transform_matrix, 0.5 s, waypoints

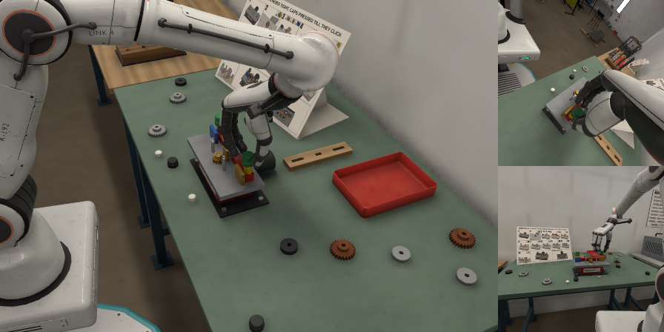R 530 94 142, 1 1 -100, -50 87 0, 36, tips 21 38 177, 33 95 178, 9 94 178, -14 57 94, -30 56 85. Base. Camera 358 -676 755, 17 75 -64, 98 -22 0
matrix: -0.867 -0.499 0.011 0.530 -0.499 0.867 0.008 0.094 -0.013 0.001 -1.000 0.142; gripper: 0.036; thumb: 0.021 0.038 0.177; index: 0.033 0.095 0.178; middle: 0.009 0.094 0.178; ring: -0.014 0.057 0.094; little: -0.030 0.056 0.085
base: 0.000 0.000 0.000

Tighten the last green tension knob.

matrix: -0.863 -0.505 -0.001 0.530 -0.505 0.863 0.001 0.093 0.000 0.002 -1.000 0.141; gripper: 0.027; thumb: 0.022 0.043 0.176; index: 0.034 0.090 0.178; middle: 0.009 0.088 0.178; little: -0.030 0.056 0.084
